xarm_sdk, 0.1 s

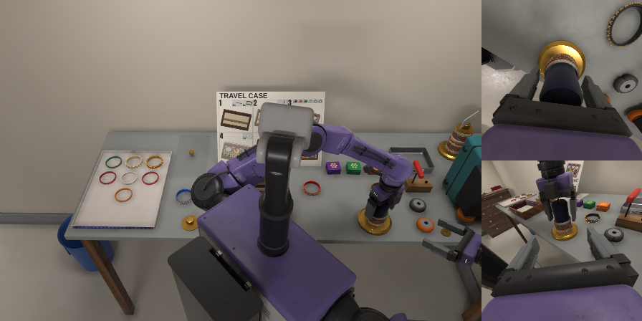R 583 -179 877, -8 98 -21, 100 8 0, 94. L 568 -2 833, 0 0 -100, 97 -26 0, 83. Base. Camera -271 -296 1858, 44 55 -71, 76 -65 -2
right.set_servo_cartesian([583.5, -179.0, 876.6, -179.8, -78.1, 94.6])
right.set_gripper_position(850)
left.set_servo_cartesian([567.8, -2.3, 833.3, -179.9, -0.2, 75.0])
left.set_gripper_position(747)
base.move(0.0, 0.0, 0.0)

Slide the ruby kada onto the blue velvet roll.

right.set_servo_cartesian([583.2, -178.9, 876.9, -179.9, -78.1, 94.7])
left.set_servo_cartesian([568.0, -2.5, 860.9, -179.9, -0.3, 75.0])
base.move(0.1, 0.0, 0.0)
